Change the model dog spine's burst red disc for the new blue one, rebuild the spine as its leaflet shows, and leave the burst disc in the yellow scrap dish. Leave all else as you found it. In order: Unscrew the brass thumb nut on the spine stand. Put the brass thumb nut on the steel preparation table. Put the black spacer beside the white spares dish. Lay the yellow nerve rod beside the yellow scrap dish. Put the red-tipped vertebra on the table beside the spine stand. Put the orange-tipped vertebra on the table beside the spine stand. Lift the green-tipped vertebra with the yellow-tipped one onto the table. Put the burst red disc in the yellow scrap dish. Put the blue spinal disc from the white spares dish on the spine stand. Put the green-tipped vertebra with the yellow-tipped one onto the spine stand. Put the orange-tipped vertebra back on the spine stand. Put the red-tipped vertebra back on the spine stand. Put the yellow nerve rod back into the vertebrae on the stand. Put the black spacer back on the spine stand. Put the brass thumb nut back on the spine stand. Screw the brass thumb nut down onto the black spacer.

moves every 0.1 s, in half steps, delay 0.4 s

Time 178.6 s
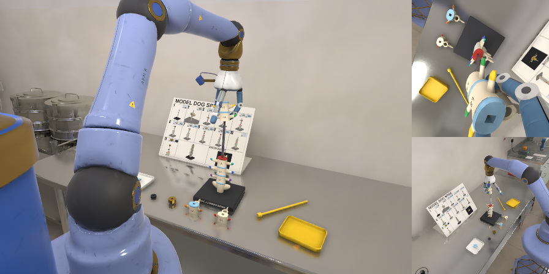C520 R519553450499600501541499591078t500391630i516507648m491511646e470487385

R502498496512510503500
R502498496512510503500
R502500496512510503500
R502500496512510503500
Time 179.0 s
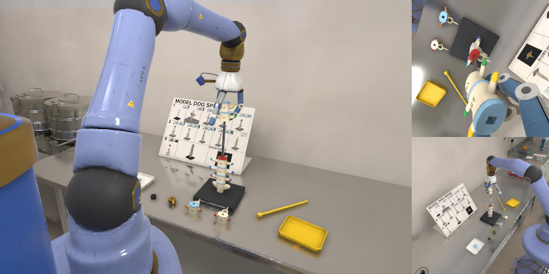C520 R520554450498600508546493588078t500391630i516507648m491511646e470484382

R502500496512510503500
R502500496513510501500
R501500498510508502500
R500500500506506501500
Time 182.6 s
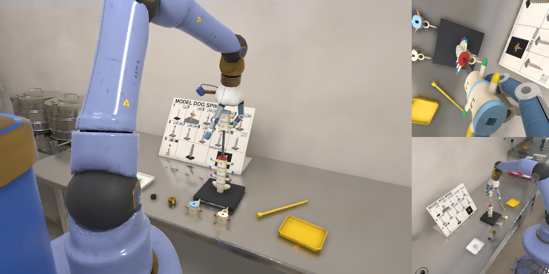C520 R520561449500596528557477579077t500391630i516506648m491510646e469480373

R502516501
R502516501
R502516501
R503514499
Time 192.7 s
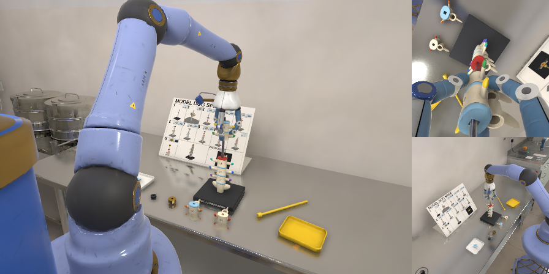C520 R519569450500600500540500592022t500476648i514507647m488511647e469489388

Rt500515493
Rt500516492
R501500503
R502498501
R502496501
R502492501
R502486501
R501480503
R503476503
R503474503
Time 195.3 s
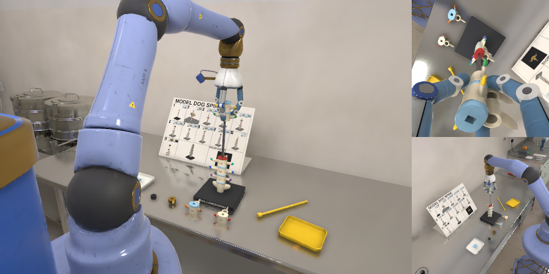C520 R520551449500600500540500592022t500476649i515508647m489511647e470487385

Rt500502499
R500494500t500503499
R500490500t500505499
R500486500t500506498
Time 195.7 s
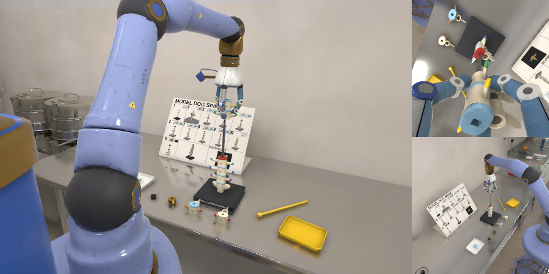C520 R520550449500600500540500592021t500478647i515509647m489513647e470487385

R497482501t500507498
R493476501
R488474503
R480478506
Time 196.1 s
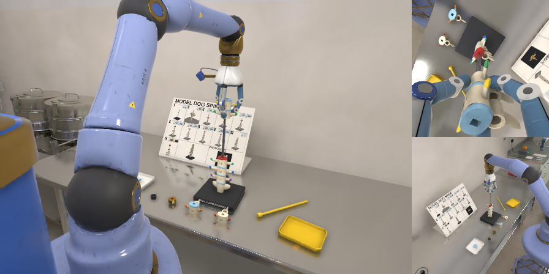C520 R520550449500600500540500592022t500478647i515509647m489513647e471487385

R472484510
R462492512
R456498516
R449506517
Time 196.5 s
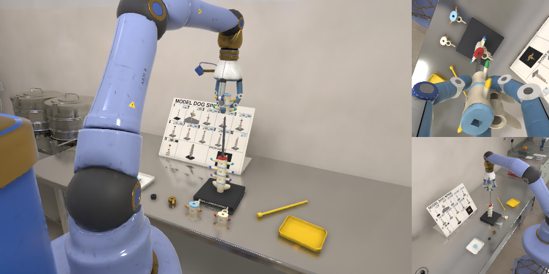C520 R518544450500600500540500592021t500479647i515510647m489514647e470486385

R447512516
R447516516
R449522517
R452528516
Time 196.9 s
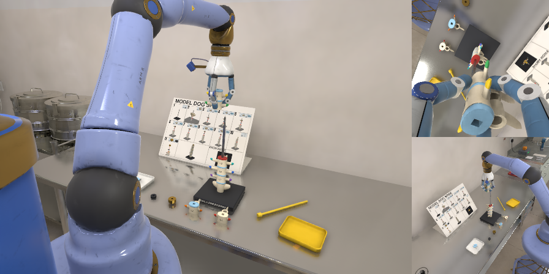C520 R511543452500600500540500592021t500479647i515510647m489514647e468486384

R455532513
R458538510
R462542512e476504505
R465546511
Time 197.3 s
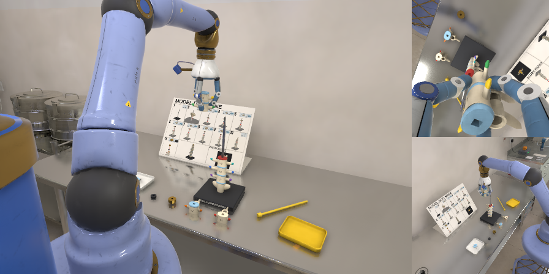C520 R500547456500600500540500592021t500479647i515510647m489514647e463486384

R467548512
R472552510
R474556509
R477556507
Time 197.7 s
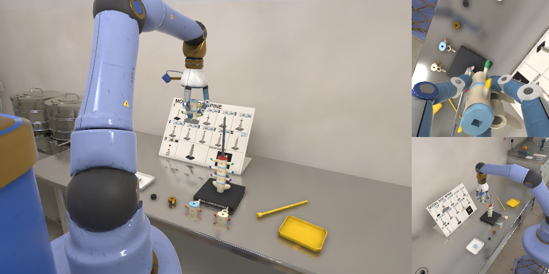C520 R490556458500600500540500592021t500479647i515510647m489514647e458486385

R480556506
R485556504
R487558505
R490558502
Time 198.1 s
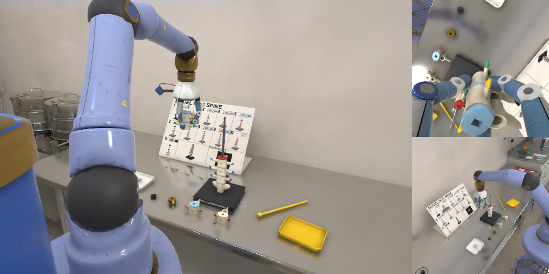C520 R485566460500600500540500592021t500479647i515510647m489514647e456488387

R490556502
R493556501
R495556502
R496558500
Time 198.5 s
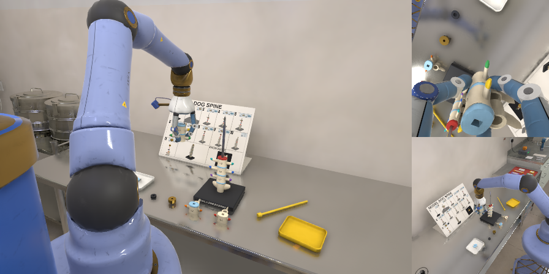C520 R481578461500600500540500592021t500479647i515510647m489514647e454490390

R498558499
R498556499
R496554500e491522520
R496550500
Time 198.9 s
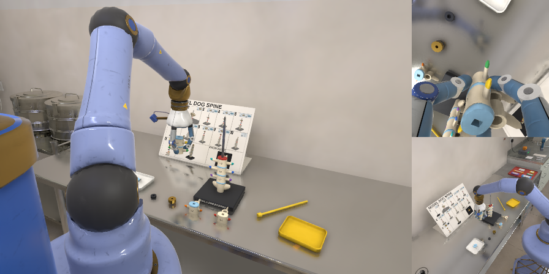C520 R479592462500600500540500592021t500479647i515510647m489514647e453495395

R496548500
R497544501
R497540501
R499536502
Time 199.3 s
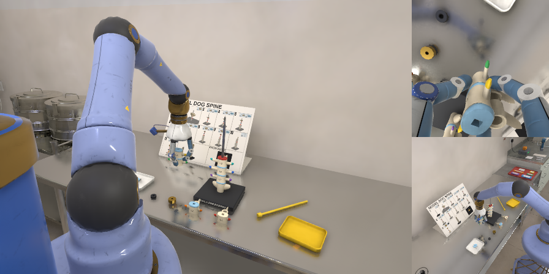C520 R479602462500600500540500592021t500479647i515510647m489514647e452498398

R500532500
R500530500
R501528498
R500526500
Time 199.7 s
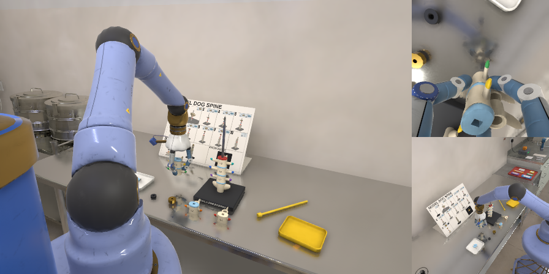C520 R478612462500600500540500592021t500479647i515510647m489514647e452502402

R500522500
R499518502
R499514502
R500510500
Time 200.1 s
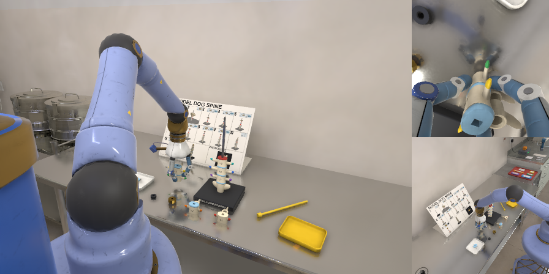C520 R478619462500600500540500592021t500479647i515510647m489514647e452506404

R500508500
hold
hold
hold
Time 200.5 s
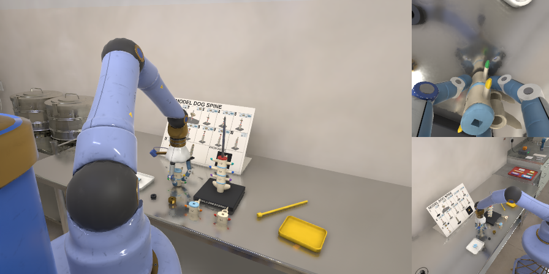C520 R478623462500600500540500592021t500479647i515510647m489514647e453508406

R501500498
R500502500
R500502500
hold
hold
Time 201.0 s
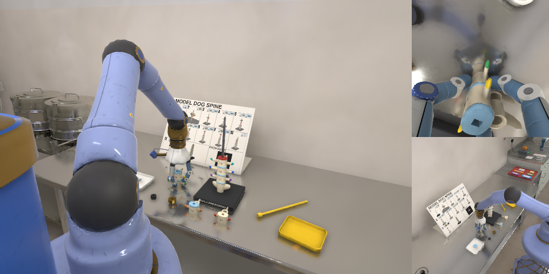C520 R478624462500600500540500592021t500479647i515510647m489514647e453508406

Rt500500499i496499499m503498499
Rt500499500i499500500m500499500
Ri501500500m499500500
Rt500499500i501501500m499501500
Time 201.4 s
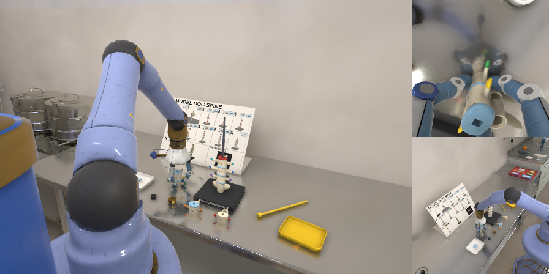C520 R478625462500600500540500592021t500479647i515510647m489514647e453509407

Rt500498500i502501500m498501500
Rt500497500i503502500m497502500
Rt500493500i509505499m488504499
Rt500488500i512507499m484504499
Rt500487499i513507499m484504499
Rt500493500m490502500
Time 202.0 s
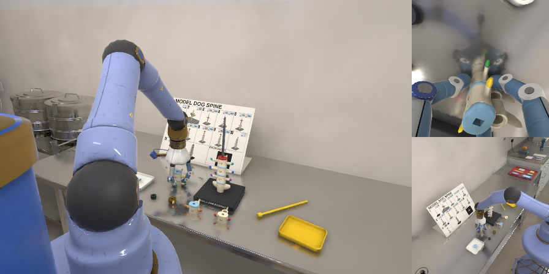C520 R478625462500600500540500592025t500477647i517511648m488514648e453509407

Rt500498500i504502500
hold
hold
hold
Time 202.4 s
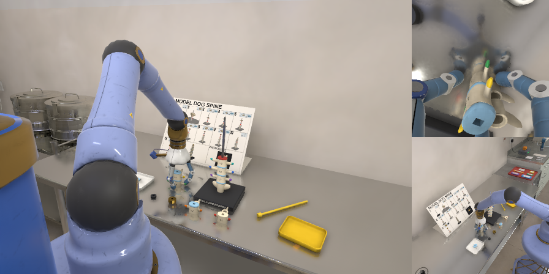C520 R478625462500600500540500592051t500465647i528517647m473518647e453509407

R500494500
R498486499
R500478500
R501470498
R501460498
R502452496
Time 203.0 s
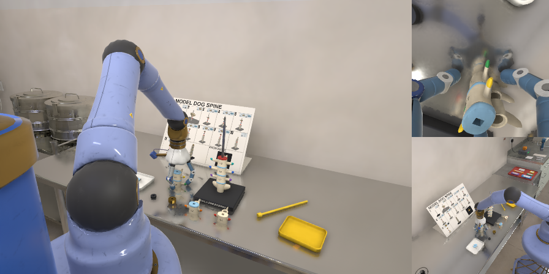C520 R478624462500600500540500592058t500463647i532519647m469519647e453508406

R502442494
R503434493
R503430488501500498500
R505430485503500497500
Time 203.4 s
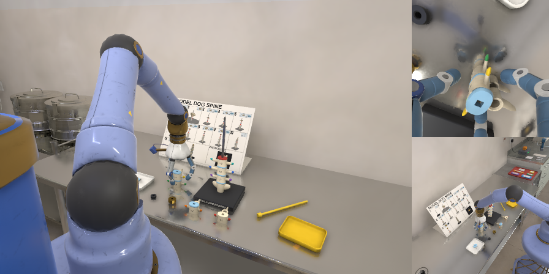C520 R478618462500600501540499592058t500463647i532519647m469519647e452505404

R508430477508500497500e492454448
R512432468513500495500
R517436461517500492500
R522442455519502491500
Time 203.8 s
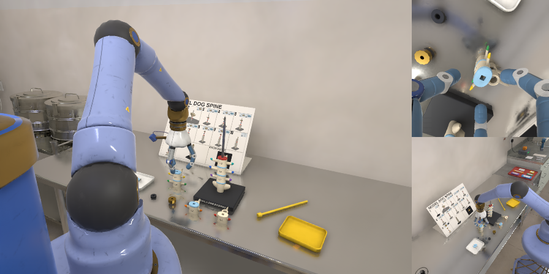C520 R479605461500600501540499592058t500463647i532519647m469519647e452498398

R526450450520502489500
R528460445521500487500
R532468442521500487500
R536474442522500490500
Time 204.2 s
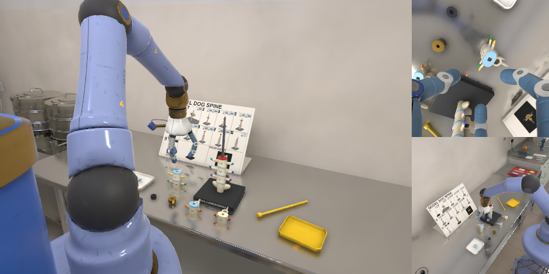C520 R481591455504599511540489591058t500463647i532519647m469519647e452487384

R544484443522500490500
R549492447520500489500
R554500456517500490500
R558504466517500492500
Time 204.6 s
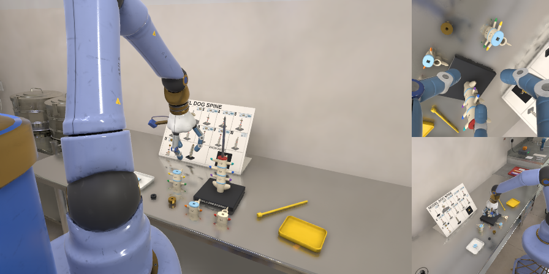C520 R488582444512596526539471588058t500463647i532519647m469519647e456477365

R558510486511500494500
R557512505506500496500
R550514522
R544512530
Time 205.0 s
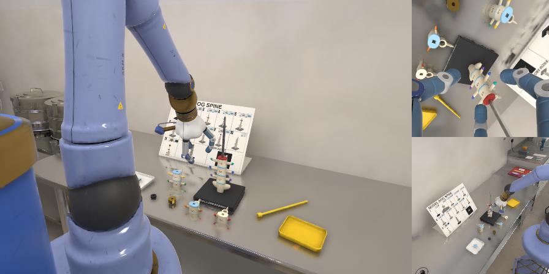C520 R498580434518590541536455582058t500463647i532519647m469519647e464472349

R534512532
R526510531
R519508528
R513508525
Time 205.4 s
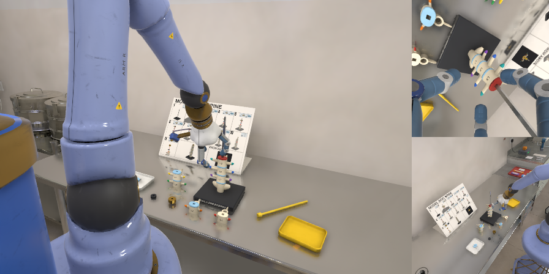C520 R509582434520587546535450579058t500463647i532519647m469519647e465473354

R510508522
R507508518
R505506513
R505504509
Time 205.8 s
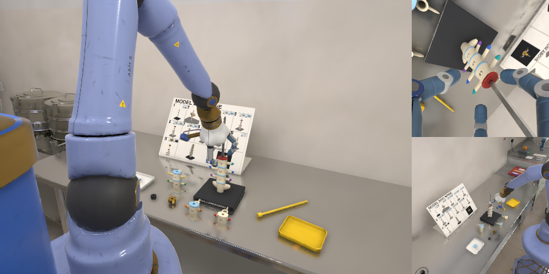C520 R515584441520587546535450580058t500463647i532519647m469519647e466476363

hold
hold
hold
R498504499
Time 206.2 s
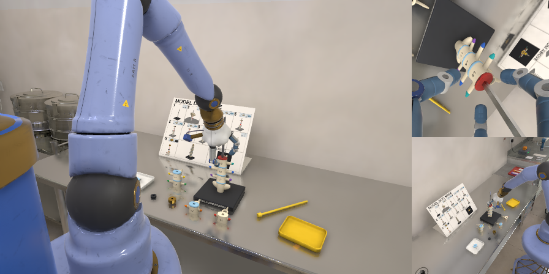C520 R517586445520587546534450580058t500463647i532519647m469519647e467477368

R500508500
R500512500
R500516500
R500518500
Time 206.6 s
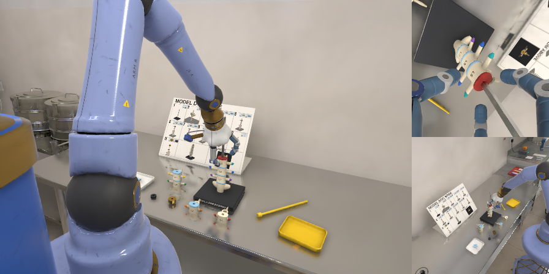C520 R517587445520587546534450580058t500463647i532519647m469519647e467478369

R499516502
R499512502
R500508500
R500504500
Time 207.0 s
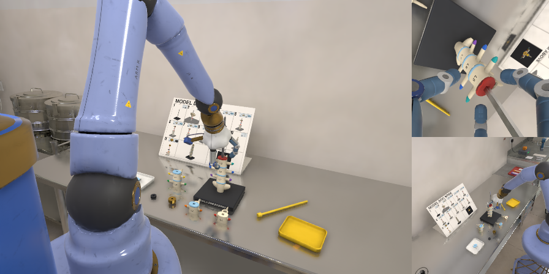C520 R517589445520587546534450580058t500463647i532519647m469519647e468478370

hold
R500500500
hold
Ri497498500m503497500
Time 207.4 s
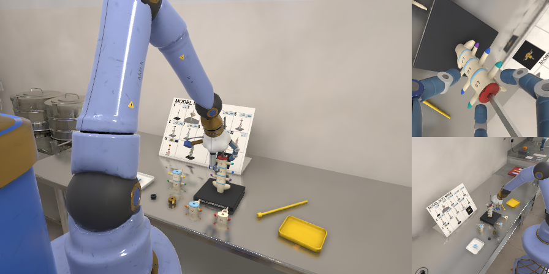C520 R517592445520587546534450580058t500463647i532519647m469519647e470479371

hold
Ri497498500m503498500
Ri497498500m503498500
Ri497498500m503498500
Ri497498500m504498500
Ri497498500m504498500
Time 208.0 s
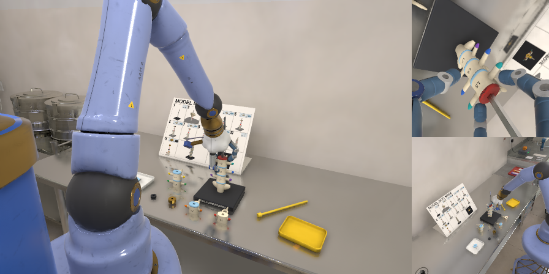C520 R517592445520587546534450580054t500463647i529517647m471517647e470479371

Ri497498500
Rm504498500
Rm504497499
Ri497498500m505497499
Ri496497499m506497498
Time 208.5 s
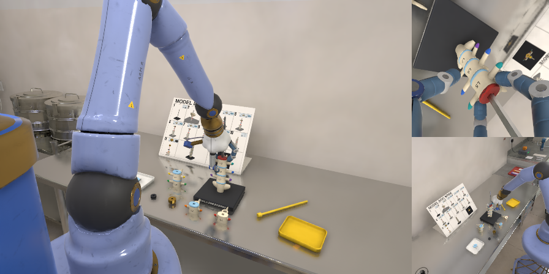C520 R517592445520587546534450579048t500463647i526515647m475515647e470479371

Ri495496499
Ri495496498
R500498500
R500494500
R500488500m506498498
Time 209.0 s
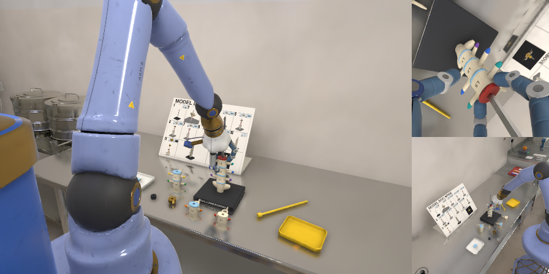C520 R517592445520587546534450579046t500463647i524514647m476514647e470479371

R501486498
R499488497i495500498m507500498
R498490499i495501499
Ri495502499m507500498
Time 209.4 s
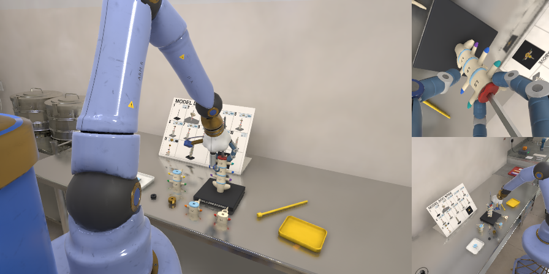C520 R517591445520587546535450579045t500463647i524512647m476513647e470479371

hold
hold
R500494500
R502488501
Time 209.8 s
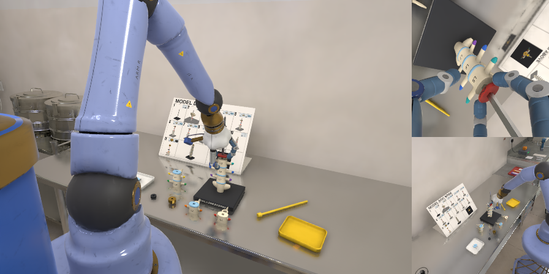C520 R517589445520587546534450579045t500463647i523513647m476513647e468478370

R500480500
R498474499
R498468499
R497464501
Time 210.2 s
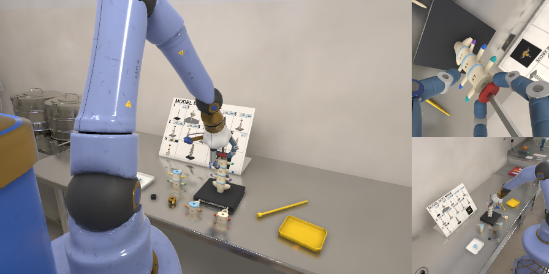C520 R517588445520587546534450580045t500463647i523514647m476514647e468478370

R499462502
R500462500
R500462500e486494481
R500462500
